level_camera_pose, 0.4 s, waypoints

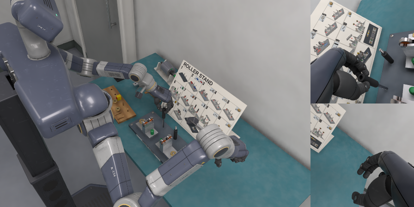R 225 762 494, 0 100 0, 79 0 61, 37, tips 15 21 124, 24 73 125, 6 73 125, -10 41 66, -22 39 60. L 40 977 915, 5 100 2, -97 5 22, 9, tips 15 -36 124, 24 -59 125, 6 -59 126, -10 -43 56, -22 -42 51. Base. Camera 1130, 0 71 70, 100 0 0
R556690373500600500579500561037t500500500i500500500m500500500r500500500l500500500 L510744479505600502403505522009t500500500i500500500m500500500r500500500l500500500 B500500500

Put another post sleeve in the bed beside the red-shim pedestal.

R556691373500600500579500561037m501499500 L510758479505600502402504522000t502487496i498507498m500506497l501501501
